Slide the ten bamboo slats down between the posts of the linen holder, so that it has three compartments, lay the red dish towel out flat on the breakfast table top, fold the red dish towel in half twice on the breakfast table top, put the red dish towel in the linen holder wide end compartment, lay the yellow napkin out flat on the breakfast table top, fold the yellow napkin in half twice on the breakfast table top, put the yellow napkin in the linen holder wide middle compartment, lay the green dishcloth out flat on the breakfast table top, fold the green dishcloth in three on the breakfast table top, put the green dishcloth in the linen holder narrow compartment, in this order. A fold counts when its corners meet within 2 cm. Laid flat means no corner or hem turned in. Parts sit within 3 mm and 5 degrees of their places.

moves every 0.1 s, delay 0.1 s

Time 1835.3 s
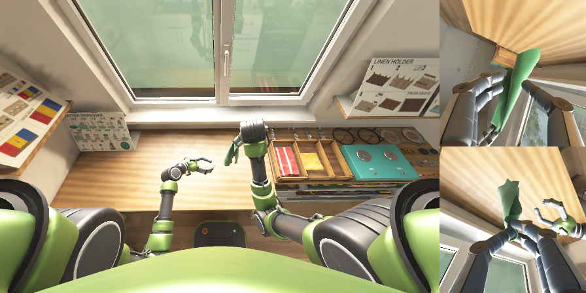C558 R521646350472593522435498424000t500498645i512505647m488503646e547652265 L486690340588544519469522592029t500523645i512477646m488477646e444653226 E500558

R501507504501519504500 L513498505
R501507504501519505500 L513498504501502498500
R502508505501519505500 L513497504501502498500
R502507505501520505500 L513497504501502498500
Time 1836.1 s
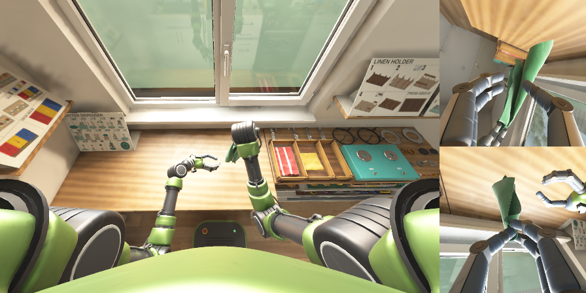C558 R521651354475590535410491458000t500499645i512505647m488502646e546652265 L494689343590540517473520594029t500523645i512477646m488477646e443653231 E500558

R501507504501519504500 L513498504501502498500
R501506504501517504500 L512498503501501498500
R502505503501513503500 L509498503501501498500
R501503501500508502500 L506499501
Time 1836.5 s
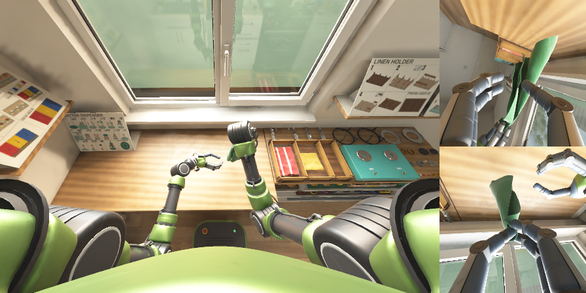C558 R522653356478589540404487477000t500499645i512505647m488502646e545652265 L498688345591538516475520595029t500523645i512477646m488477646e442654234 E500558

R501501500
R501500499500502500500
hold
hold
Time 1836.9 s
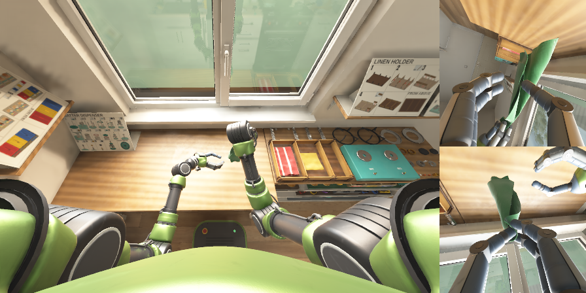C558 R522654356480589541403486482000t500499645i512505647m488502646e545652266 L499688345591537516476520595029t500523645i512477646m488477646e442654234 E500558

hold
hold
hold
hold
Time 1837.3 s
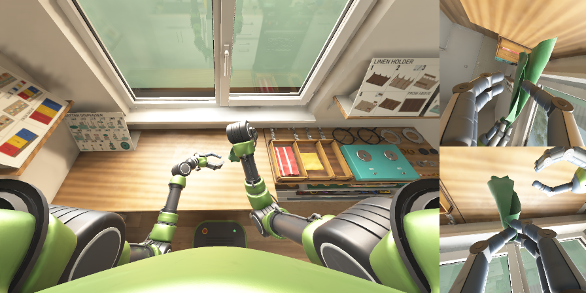C558 R522654356480589541403486482000t500499645i512505647m488502646e545652266 L499688345591537516476520595029t500523645i512477646m488477646e442654234 E500558

hold
hold
hold
hold
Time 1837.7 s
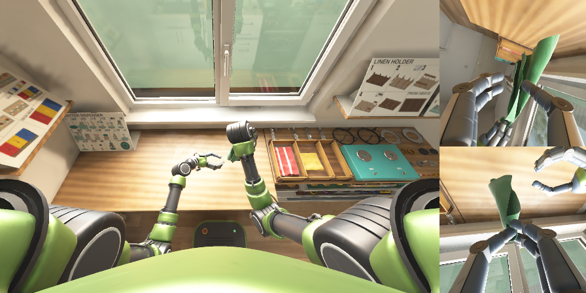C558 R522654356480589541403486482000t500499645i512505647m488502646e545652266 L499688345591537516476520595029t500523645i512477646m488477646e442654234 E500558

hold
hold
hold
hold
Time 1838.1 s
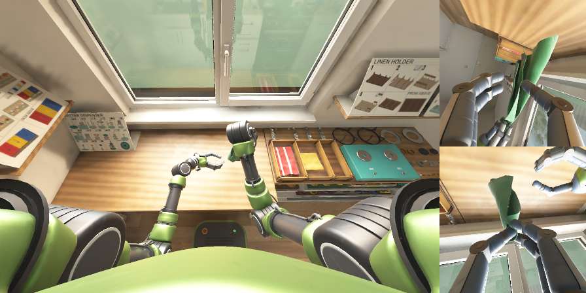C558 R522654356480589541403486482000t500499645i512505647m488502646e545652266 L499688345591537516476520595029t500523645i512477646m488477646e442654234 E500558

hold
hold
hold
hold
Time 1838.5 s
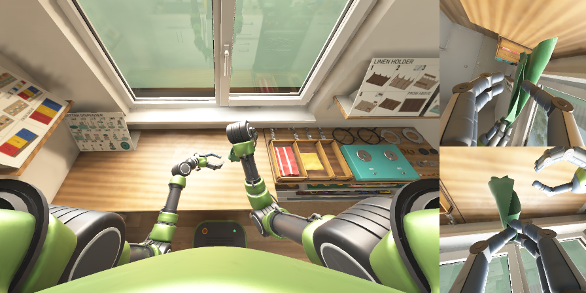C558 R522654356480589541403486482000t500499645i512505647m488502646e545652266 L499688345591537516476520595029t500523645i512477646m488477646e442654234 E500558

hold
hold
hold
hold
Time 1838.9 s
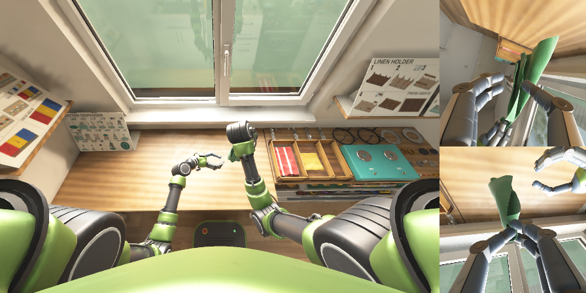C558 R522654356480589541403486482000t500499645i512505647m488502646e545652266 L499688345591537516476520595029t500523645i512477646m488477646e442654234 E500558

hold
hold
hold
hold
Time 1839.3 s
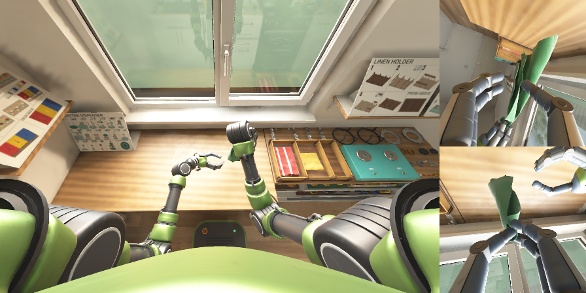C558 R522654356480589541403486482000t500499645i512505647m488502646e545652266 L499688345591537516476520595029t500523645i512477646m488477646e442654234 E500558

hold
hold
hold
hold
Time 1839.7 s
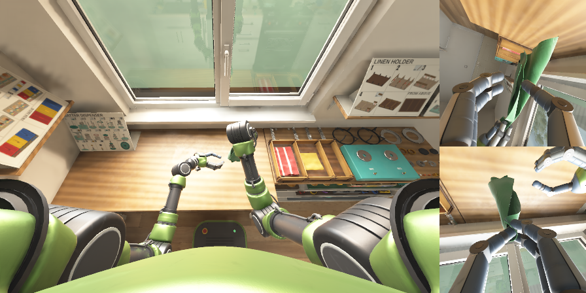C558 R522654356480589541403486482000t500499645i512505647m488502646e545652266 L499688345591537516476520595029t500523645i512477646m488477646e442654234 E500558

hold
L503500500501501500500
L506502500
L510504501501503499500
L514507501501503499500
L516508502502504498500
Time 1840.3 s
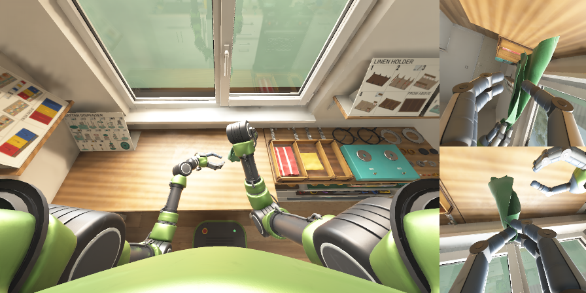C558 R522654356480589541403486482000t500499645i512505647m488502646e545652266 L500689346592537515477519595029t500523645i512477646m488477646e442654235 E500558

L516509501502504499500
L516508501502504498500
L515507501502504499500
L515506501
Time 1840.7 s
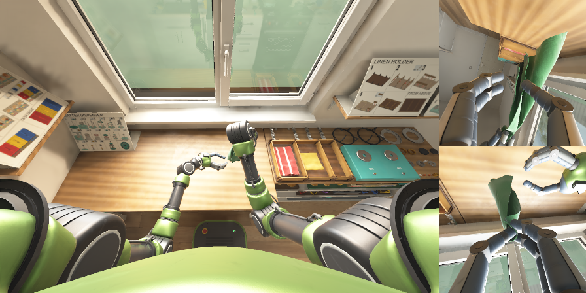C558 R522654356480589541403486482000t500499645i512505647m488502646e545652266 L505692346593535512481518597029t500523645i512477646m488477646e442654239 E500558

L514505500
L513505500
L512505500
L512504500
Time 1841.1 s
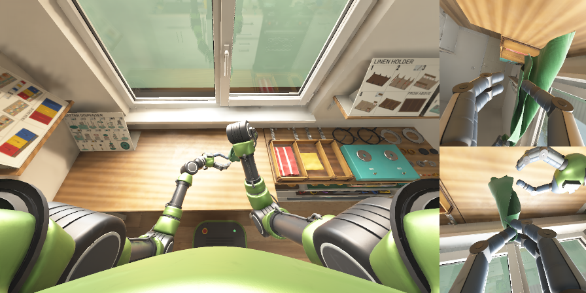C558 R522654356480589541403486482000t500499645i512505647m488502646e545652266 L510694347593535510484517597029t500523645i512477646m488477646e443654241 E500558

L512504500
L512503500
L511503500
L509503500
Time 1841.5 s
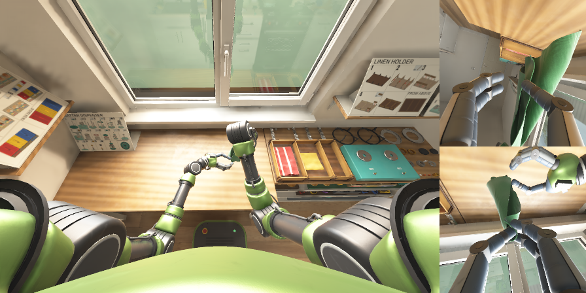C558 R522654356480589541403486482000t500499645i512505647m488502646e545652266 L513695347593535510484516597029t500523645i512477646m488477646e443654243 E500558

L508502500
hold
hold
hold
